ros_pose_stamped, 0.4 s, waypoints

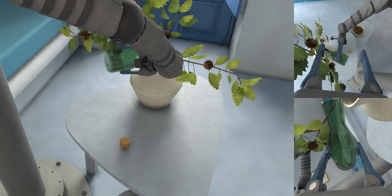R 497 25 730, -32 88 -35, -5 -38 -92, 88. L 480 55 976, 26 -72 -65, -94 -33 0, 124. Camera 137 -844 1318, 37 67 -64, 89 -45 4
right_pose: {position: {x: 0.4967, y: 0.0255, z: 0.7300}, orientation: {x: -0.818, y: -0.070, z: 0.147, w: 0.552}}
right_gripper: {position: 0.0884}
left_pose: {position: {x: 0.4797, y: 0.0548, z: 0.9758}, orientation: {x: 0.741, y: -0.525, z: 0.342, w: 0.240}}
left_gripper: {position: 0.1240}

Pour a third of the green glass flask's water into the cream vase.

right_pose: {position: {x: 0.4972, y: 0.0248, z: 0.7334}, orientation: {x: -0.815, y: -0.064, z: 0.155, w: 0.555}}
right_gripper: {position: 0.0789}
left_pose: {position: {x: 0.4795, y: 0.0547, z: 0.9759}, orientation: {x: 0.741, y: -0.526, z: 0.342, w: 0.240}}
